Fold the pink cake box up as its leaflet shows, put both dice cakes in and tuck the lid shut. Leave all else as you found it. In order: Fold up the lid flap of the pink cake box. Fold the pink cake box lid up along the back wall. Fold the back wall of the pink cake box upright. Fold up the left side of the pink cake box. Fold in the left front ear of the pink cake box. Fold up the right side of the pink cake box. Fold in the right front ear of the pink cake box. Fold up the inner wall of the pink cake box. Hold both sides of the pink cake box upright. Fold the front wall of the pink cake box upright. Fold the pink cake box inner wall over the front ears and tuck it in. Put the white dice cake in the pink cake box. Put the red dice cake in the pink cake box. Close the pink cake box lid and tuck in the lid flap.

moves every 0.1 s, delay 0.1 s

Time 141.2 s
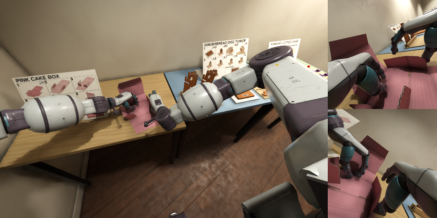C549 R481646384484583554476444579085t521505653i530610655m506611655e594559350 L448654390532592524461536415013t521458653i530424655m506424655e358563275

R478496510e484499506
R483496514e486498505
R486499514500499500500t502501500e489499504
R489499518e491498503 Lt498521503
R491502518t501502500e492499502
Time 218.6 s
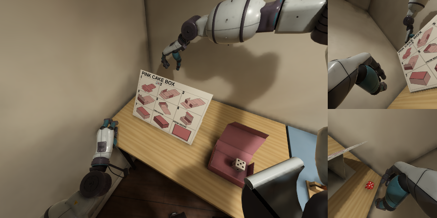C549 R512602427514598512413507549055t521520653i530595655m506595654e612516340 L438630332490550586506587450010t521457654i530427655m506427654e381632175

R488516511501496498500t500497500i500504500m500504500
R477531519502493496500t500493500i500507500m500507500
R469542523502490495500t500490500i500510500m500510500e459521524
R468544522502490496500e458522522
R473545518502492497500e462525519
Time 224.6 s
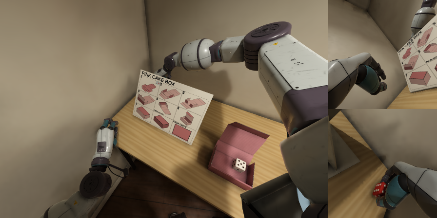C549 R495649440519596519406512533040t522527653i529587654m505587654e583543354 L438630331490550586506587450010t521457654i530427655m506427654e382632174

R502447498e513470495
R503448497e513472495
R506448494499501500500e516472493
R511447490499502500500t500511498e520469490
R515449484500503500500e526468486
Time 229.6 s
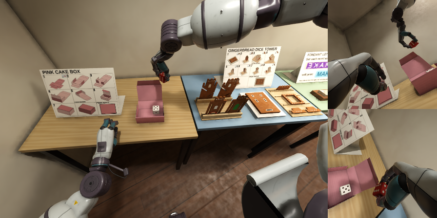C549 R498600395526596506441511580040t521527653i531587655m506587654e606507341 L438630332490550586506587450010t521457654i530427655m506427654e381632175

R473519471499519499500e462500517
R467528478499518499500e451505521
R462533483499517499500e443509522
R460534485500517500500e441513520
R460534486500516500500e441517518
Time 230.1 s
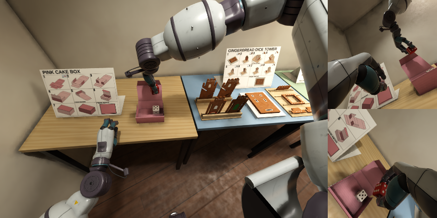C549 R483612383527596496469512594040t521527653i531587655m506587654e586507349 L438631332490550586506587450010t521457654i530427655m506427654e382632175

R463537485500516500500e443523516
R469542488500513500500e450528513
R475546492501510500500e458529509
R484551497501506500500e468532507
R492553500e477533505
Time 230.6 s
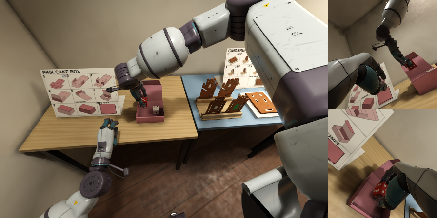C549 R468630377525596490491512599040t521527653i531587655m506587654e559519356 L438630332490550586506587450010t521457654i530427655m506427654e382632175

R498547501e487530504
R500534501e493521502
R500521499
R501514498
R501507500
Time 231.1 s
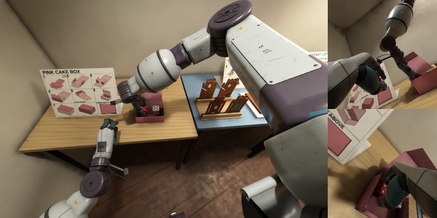C549 R465651377525596490493512599040t521527653i531587655m506587654e551532358 L438631332490550586506587450010t521457654i530427655m506427654e382632175

R501506501
R501503501t502511498i499492498m500495498
hold
hold
hold
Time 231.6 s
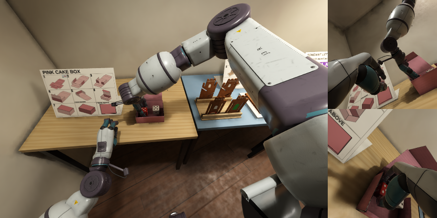C549 R466653377525596490493512599039t521526653i530586655m505587654e552534358 L438631332490550586506587450010t521457654i530427655m506427654e382632175

R500500500t501508499i500495499m500497499 Lt500496500i500503500m500502500
Rt500502500i500499500m500499500 Lt500494500i500505500m500505500
Rt500499500i500501500m500501500 Lt500494500i500506500
R500497500 Lt500494500i500506500m500505500
R500479498t500499500i500501500m500501500e504485499 Lm500505500
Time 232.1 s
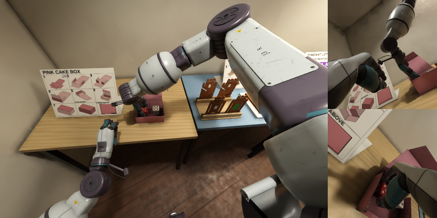C549 R466653377525596490493512599042t521525653i530588655m505588654e552534358 L438631332490550586506587450000t521452654i530432655m506431654e382632175

R501458496i500501500m500501500e510472498 L501501500t501492497i500506498m500503499
R502444497499500501500t500496500i500504500m500504500e516465496 L508504501499500500500t502486495i499510496m500504498
R504445499t500495500i500507500m500507500e520467495 L517510501498500500500t502483494i499512496m500505498
R507445506498501503500t500497500e525470494 L522512503498500500500t504472488i499519491m501508496
R510446510497501504500e531471492 L522513503497500500500t503478491i499516493m501506497
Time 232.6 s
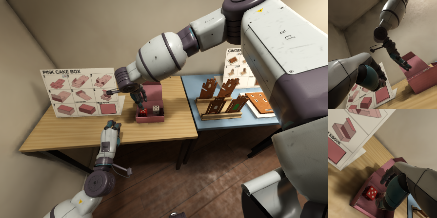C549 R467631376523597490492512599052t521521653i530593655m505593654e558522357 L442633333491551585506586449000t520447653i530435655m506437653e384634176

R512446513497501505500e535474491 L521513504497500500500t502487495i498510496m500502499
R512446516497501506500e535477490 L520512504497500500500t503483493i496511495m500503498
R513454522494501506500e533485491 L520514502i498513494
R512461532492502506500 L520512503497500499500i499514494
R510476543490502505500 L521511504t504480492i499516494m500505498
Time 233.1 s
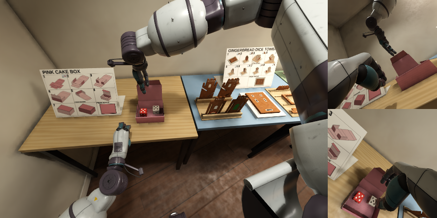C549 R472605384514598483493518598054t521521653i530595655m505595654e574510352 L452640334490555583506584445000t520445652i530435655m506437653e392640180

R509495551487502504500 L521513505497500500500t505478491i499517493
R507506556486501503500e492520507 L520514506497500500500t504481492i499515494
R505507558486501503500e484520508 L519511508497499500500t504486495i500511495m501502499
R504508557487501503500e476523509 L520510508497498499500t504487495e519512514
R504513554487502503500e470530510 L520510509496497499500t504486495i500512495
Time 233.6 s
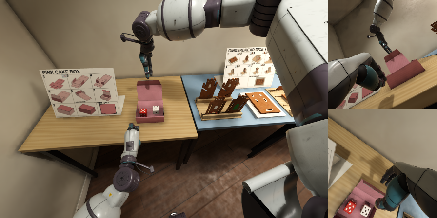C549 R475603409507591460494540591054t521521653i530595655m505595654e575516353 L463646336490559580507581441000t520446652i530435655m506437653e401646183

R504524545488502502500e466533509 L521508511496497499500t504481493i499514494m500504498
R504539533488501501500e466538507 L521508513496497499500t504480492i498515494m500505498
R504551517490500500500e473539506 L520508514497497500500t504481492
R504554504493500500500e482535504 L518507514497496500500t503485494i498513495m500504498
R503556497494500499500e486534500 L515506516496497499500t503487495i499512495m500503498
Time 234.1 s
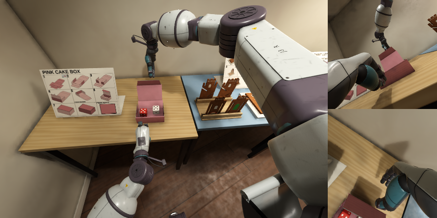C549 R477619426504581441494559580054t521521653i530595655m505595654e559533357 L473651342486564576512577437000t519445652i530435655m506437653e413653191

R503552496495500500500e484533500 L512504517497498499500t504488496i500511496m500503499
R501537498496500500500e488523499 L506504512t504487495i499512495
Re496509500 L502502505499500500500t504486495m501503499
Lt503489496i499510496m501502499
hold
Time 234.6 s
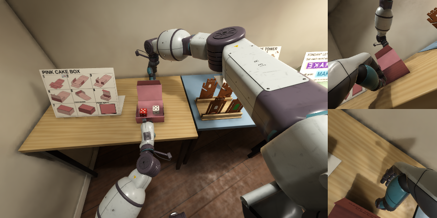C549 R478637424504576435494565576054t521521653i530595655m505595654e553546357 L477653348484567573514574435000t519446652i529435655m505437654e421656198

Lt504487495i500511495
Lt503486495
Lt504485494i499512495m500504498
R500502501 L499501501t504482492i499515494m500505497
hold
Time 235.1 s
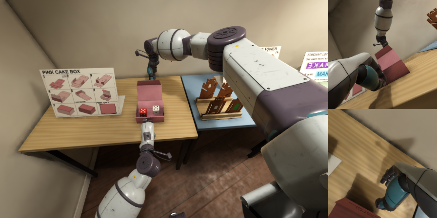C549 R478636425505576436494564576054t521521653i530595655m505595654e553546358 L477653348484567573514574434000t520445652i530435655m506437654e421656199

Lt504481493
Lt504478491i498517493m501506498
hold
Lt503487495i498511496m501503499
Lt503491497i498508497m500501499
Lt503492497
Lt503490496
Lt503488496i499510496m500503499
Lt503486494i498512495m500503498
Lt503485494m501504498
Lt503487495i499511495m501503498
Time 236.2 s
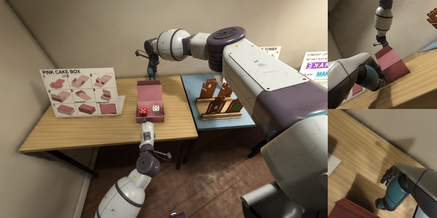C549 R478637425505576436494564576054t521521653i530595655m505595654e553547358 L476653348484567573514574434000t520446652i531436655m506437654e421656199

Lt505481493i499515494m501505498
Lt505479491i499516493
Li499516493m500506497
Lt504484494i500513495m500504498
Lt504483494i500514495
hold
Lt504487495i499511495m500503498
Lt503492498i499507497m500501500
Lt503492497m500501499
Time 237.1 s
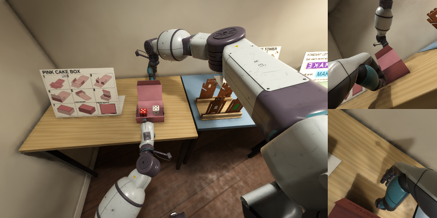C549 R478637425505576436494564576054t521521653i530595655m505595654e553547358 L476653348484567573514574434000t519445652i530436655m506437653e421656199

Lt504487496i499511496m501503499
Lt504490496i500509496
Lt504488495i500511495
Lt503490496i500510496
Lt504483493i499514494m500505497
Lt504478491i498517493m500506497
Lt504479491i498516493
hold
Lt505482493i500515494m501505498
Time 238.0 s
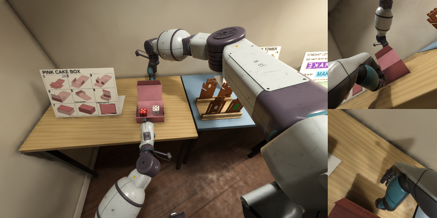C549 R478637425505576436494564576054t521521653i530595655m505595654e553547358 L476653348484567573514574434000t519445652i530436655m506437654e421656199

hold
Li500514494
Lt504484494i499513495m500504498
Lt504485494i499512495
hold
Lt504486495
Lt504485495
R501500498t500498500i500501500m500502500 L500500501
R502500493500501500500t500495500i500505500m500505500 L499500505t504488496i499510496m501503499
R503497486501501500500t500492500i500508500m500508500 L498499509500501500500t503490497i499509497m501502499
R503492477502501500500t500490500i500511500m501510500 L499499508t503491497i499508497
R503487470502500500500t500489500i500511500m501511500 L500499505t503492497
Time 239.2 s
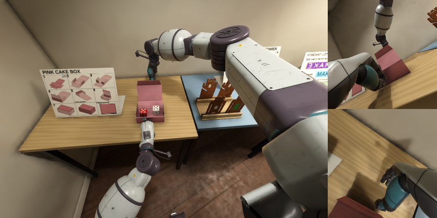C549 R479636422504577436495564577062t521517653i530600655m505600654e557545358 L476653350485567573514574434000t520445652i531435655m506436654e421656200

R504487464502500500500t500488500i500511500m500511500e533480497 Lt503493497i499507497m500502499
R505489461502500500500e532480496 Lt503491497i499508497
R504493459502500500500e530483495 Lt503487495i499511496m500504498
R502497459502500500500e526488495 Lt504485494i499512495
R501501463e521491495 Lt503488496i499511496
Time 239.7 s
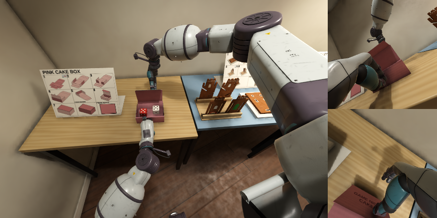C549 R481631404504580440495560580091t521502653i530614655m506613654e573536357 L476653351485567573513574434000t520445652i531435655m506436654e420656202

R501506467501500500500 Lt503487495
R501509472501500500500 Lt503486495i498511495
R500511475501500500500 Lt503489496i498509496m500503498
R500510482502500501500 Lt503488496i498510496
R500509486502500501500 Lt504486495i499512495m500504498
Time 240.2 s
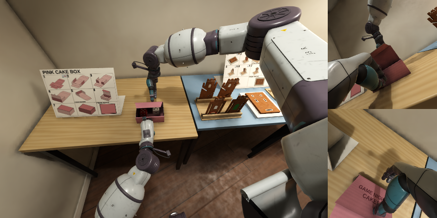C549 R481634388504582443495557582091t521502653i530614655m506614654e581534355 L476653351485567573513574434000t519445652i530436655m506436654e420656202

R500508489 Lt504485494i499513495
R500507491501500500500 Lt504486495i499512495
R500505495 Lt504487495i499511495
hold
hold
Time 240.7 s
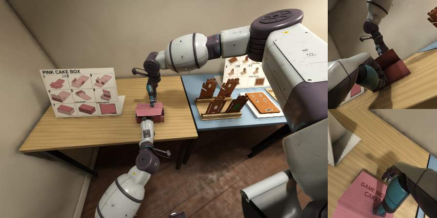C549 R481638383503584445494555583091t521502653i530614655m506614654e583535354 L476653351485567573513574434000t519445652i530435655m505436654e420656201

R500500501 Lt504484494i499513495m501505498
Lt504483493i499514494
Lt504484494i499514495
Lt504486495i499512495m501504498
R500499499 L500499500
Lt504489496i499510496m500503498
Lt504486495i499511496m500504498
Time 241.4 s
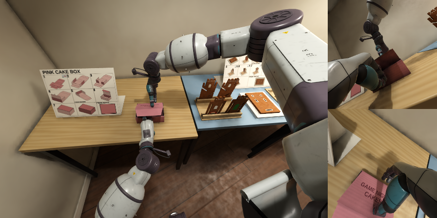C549 R481638383503583445494555583091t521502653i530614655m506614654e583535354 L476653351485567573513574434000t519445652i530436655m506436654e420656202

Li499512495
Lt504487495i499512495
Lt503488495i498511495
Lt504487495
Lt504486495i498512496
Lt505481492i499515494m500506497
Lt504483493i500514494m500505497
Lt504488496i500510496m500503499
Lt504487495i499511495m501504498
Lt504485494i498512495
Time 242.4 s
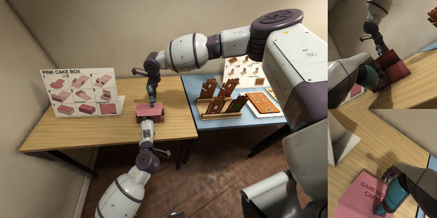C549 R481638383503583445494555583091t521502653i530614655m506614654e583535354 L476652351485567573513574434000t519445652i530435655m506436654e420656202

Lt504486495i499511495m501504498
Lt505484494i500513495m501505498
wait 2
Lt504487495i498511495m500504497
Li498511496m500504498
Li498511495
Lt504483493i499514494m500505497
Lt504486495i499512495m500504498
Lt505484494i499514495m501505498
Lt505483494m501505498
Lt504486495i500512495m501504498
Lt504491497i500509496m500503498
Lt504493498i500507497m500502499
Lt504489496i499510496m500503498
Lt504487495i499512495m501504498
hold
Lt504486495m501505498
Lt504484494i499513495
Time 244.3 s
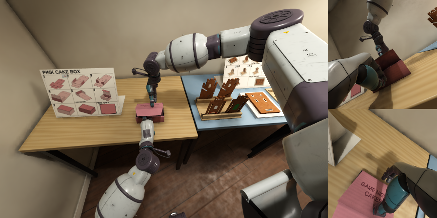C549 R481638383503583445494555583091t521502653i530614655m506614654e583535354 L476652351485567573513574434000t519445652i530435655m506436654e420656202

Lt504485494
Lt504486494i499512495
Lt504488496i499511496m500504498
Lt504487495i499512495
Lt504485494i499513494m500505497
Lt504488496i499511496m500504498
Lt504486495i499512495
Lt505484494i500513495m501505498
Lt504488496i500511496m501504498
hold
Lm500504498
Lt503489496i499510496
Lt503490496i499509496m500503498
hold
Lt504488496i499510496m500504498
Lt504482493i498514494m501506497
Lt505481493i498515494
Lt504486495i499512495m501505498
Lt504485495i500513495
Lt504488496i500511496m500504498
Lt504490496i499510496
Lt503493497i498508497m500503498
Lt503492497
Lt504487495i499511495m500504498
Lt504484494i499513495m500505498
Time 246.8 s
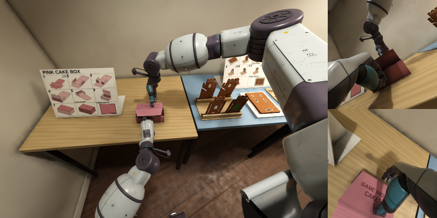C549 R481638383503583445494555583091t521502653i530614655m506614654e583535354 L476652351485567573513574434000t519445652i530435655m506436654e420656202

hold
Lt504484494i499513495
L498499494t504488496i499511496m501504498
L495497482499502500500t504489496i499510496m501503498
L494488474498503499500t504491496i499509496
L495470475497502499500t504490496e482494492
L498454484t505484494i499513495m500505498e489496507
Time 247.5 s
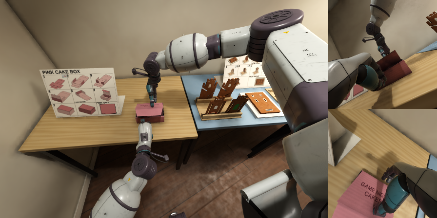C549 R481638383503583445494555583091t521502653i530614655m506614654e583535354 L475649344487568572512573433000t519445652i530436655m506436654e417654197

L501446495497500500500t506475490i499518492m501508496e495499521
L501450505e501501531
R500501501 L500460515t504485495i498512495m501505498e503501535
L499478520t503490496i495508496m500504498e504501531
L499494522t502492497i496507497m500503499
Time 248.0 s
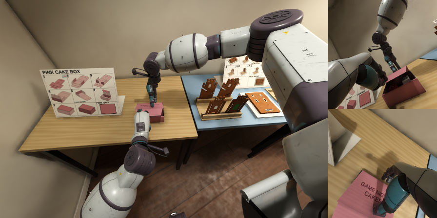C549 R481638383503583445495555583091t521502653i530614655m506614654e583535354 L474627345488571570512571430000t520444652i532436655m506436654e414654206

L498511517t503492497m500503498
L499518512t504488496i499511496m500504498
L499519508
L500518506t504488495
L500514507t504490496i499510496
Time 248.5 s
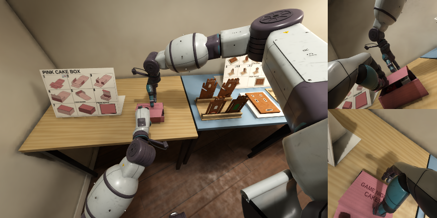C549 R481638383503583445494555583091t521502653i530614655m506614654e583535354 L474632352488571570512571430000t519444652i530435655m506436654e415654211

L500511508i499509496e498499503
L499508509t504488496i499511496
L499505509t504485495i499512495m501505498
L500504509t504485494m501505497
L501502509t504490496i499510496m501504498
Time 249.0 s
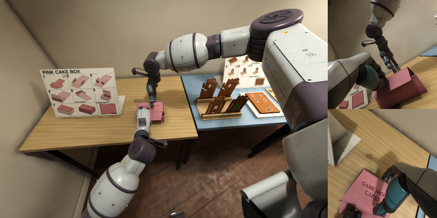C549 R481638383503583445494555583091t521502653i530614655m506614654e583535354 L473637356487571570512571430000t519444652i530436655m506436654e415654212

L501501508i499509496
L500500506t504487495i499511495
Lt505482493i498514494m500506497
L499500501t505480491i498516493m500507496
Lt505480492
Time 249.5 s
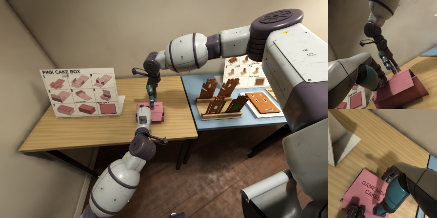C549 R481638383503583445494555583092t521502653i530614655m506614654e583535354 L474637359488571570512571430000t519444652i530435655m506436654e416654215

Lt505482493i500515494m501506497
Lt506481492i500516493m501507497
Lt505483493i500515494m501506497
Lt505484494i499513494
hold
Li498513495
hold
Lt504485494i498513495m500505497
Lt504488496i498510496m500504498
Lt504489496
hold
Lt504489496
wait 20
L501499490
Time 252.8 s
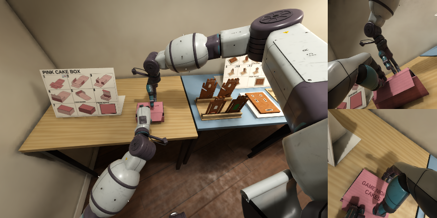C549 R481638383503583445494555583092t521502653i530614655m506614654e583535354 L473637359488571570512571430000t519444652i530436655m505435654e416654215

L501499479
L501503469e494499473
L500507467
L501513474
L501517484
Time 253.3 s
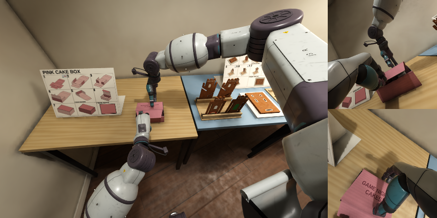C549 R481638383503584445494555583092t521502653i530614655m506614654e583535355 L474639347488571570512571431000t519444652i530436655m505435654e414654206

L501512493
L500505498
L500501500
hold
hold
hold
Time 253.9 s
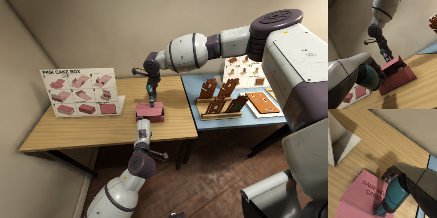C549 R481638383503583445494555583092t521502653i530614655m506614654e583535354 L474643344488571570512571430000t519444652i530436655m505435654e415654199

hold
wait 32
R500501501498500500500 L500489506497502499500
R500502502496500500500 L501480511494504499500e488497529
R500503502495500499500e495501501 L500481514493503499500e489496532
R500504502496500499500 L500493512494502499500e495498523
